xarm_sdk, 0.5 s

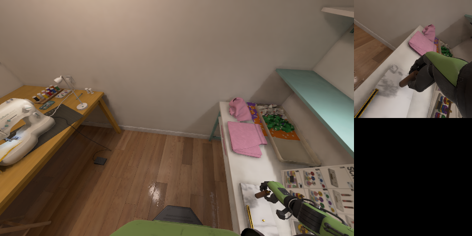R 284 -434 865, -1 0 -100, 100 -4 -1, 16, tips 14 31 123, 24 63 125, 6 62 124, -10 42 57. Base. Head 5 48. Camera 128 7 1576, 67 6 -74, 9 -100 0
arm.set_servo_cartesian([283.8, -434.0, 865.2, -179.3, 0.1, 87.8])
arm.set_gripper_position(144)
arm.move_thumb(14.0, 31.2, 123.3)
arm.move_index(23.9, 63.4, 124.8)
arm.move_middle(5.6, 61.5, 123.7)
arm.move_ring(-10.1, 41.6, 56.6)
base.move(0.0, 0.0, 0.0)
head.move(4.9, 48.0)

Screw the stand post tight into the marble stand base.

arm.set_servo_cartesian([283.7, -434.0, 865.2, -179.1, 0.1, 71.4])
arm.set_gripper_position(9)
arm.move_thumb(17.0, 46.5, 118.9)
arm.move_index(22.7, 54.4, 122.6)
arm.move_middle(5.7, 56.6, 122.4)
arm.move_ring(-10.1, 42.6, 55.7)
base.move(0.1, 0.0, 0.0)
head.move(5.0, 48.1)
